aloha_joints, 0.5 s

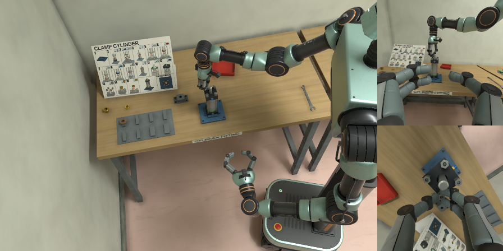R joints 41 3 57 2 -98 -75, 623 -260 1048, 0 0 -100, 28 96 0, 2, tips 0 -11 145, 12 8 146, -12 8 147. L joints -11 11 83 114 -73 -20, 422 95 1080, 37 -92 11, -93 -37 0, 29, tips 0 24 129, 12 -23 131, -12 -23 131. Torso joints 943. Base. Camera 371 761 2317, 19 -52 -84, -97 -21 -9
[-0.187, 0.191, 1.457, 1.982, -1.266, -0.352, 0.23, 0.000, 0.024, 0.129, 0.012, -0.023, 0.131, -0.012, -0.023, 0.131, 0.718, 0.045, 0.989, 0.036, -1.703, -1.315, 0.01, 0.000, -0.011, 0.145, 0.012, 0.008, 0.146, -0.012, 0.008, 0.147, 0.943, 0.000, 0.000, 0.000]

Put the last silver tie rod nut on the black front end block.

[-0.187, 0.191, 1.457, 1.982, -1.266, -0.352, 0.23, 0.000, 0.024, 0.129, 0.012, -0.022, 0.131, -0.012, -0.023, 0.130, 0.724, 0.044, 0.975, 0.035, -1.694, -1.315, 0.00, 0.000, -0.006, 0.143, 0.012, 0.005, 0.145, -0.012, 0.004, 0.145, 0.943, 0.000, 0.000, 0.000]
